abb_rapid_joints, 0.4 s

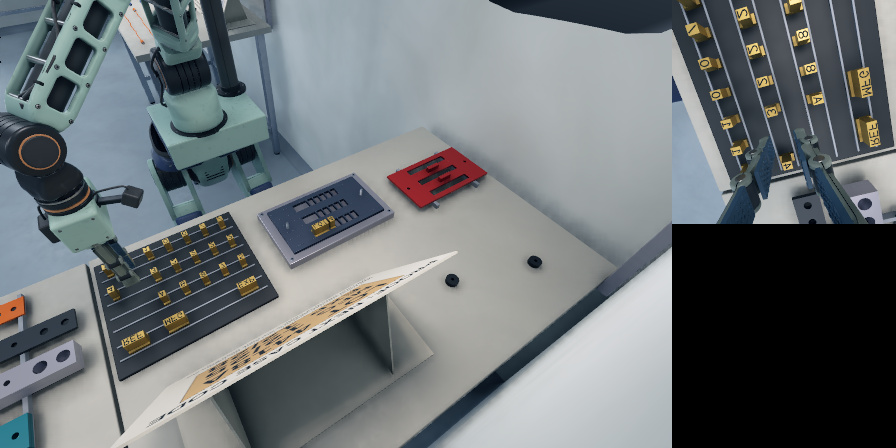R joints -3 32 -50 106 30 56 31, 412 -271 72, 0 0 -100, 100 -1 0, 28. Torso joints 313. Base. Camera 920 -140 618, -54 36 -76, 54 84 1
MoveAbsJ [-2.9,32.1,-49.8,105.7,29.6,56.1,30.6], vmax, fine, tool0;
g_MoveTo 27.5;
Set_torso [312.8];
Set_base [0.0,0.0,0.0];

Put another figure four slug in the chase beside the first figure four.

MoveAbsJ [3.4,35.1,-48.1,102.9,31.1,55.8,26.0], vmax, fine, tool0;
